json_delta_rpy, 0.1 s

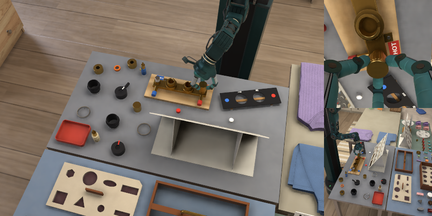R 344 -27 83, 0 0 -100, -83 55 0, 31, tips 0 -24 152, 20 12 152, -20 12 152. Base. Camera 1197 227 1321, -46 -25 -85, -43 90 -3

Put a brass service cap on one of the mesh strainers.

{"arm": {"position": {"x": 0.0, "y": 0.0, "z": -2.0}, "grip": 0.10}}
